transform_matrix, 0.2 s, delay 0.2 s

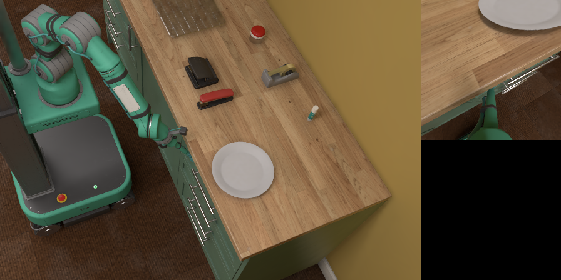R 458 -443 791, 53 -18 -83, -33 -94 0, 40. Camera 9 -1203 2485, 28 42 -87, 91 -40 10
matrix: 0.784 -0.330 0.526 0.458 -0.273 -0.944 -0.185 -0.443 0.558 0.001 -0.830 0.791; gripper: 0.040

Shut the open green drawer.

matrix: 0.784 -0.330 0.526 0.453 -0.273 -0.944 -0.185 -0.441 0.558 0.001 -0.830 0.794
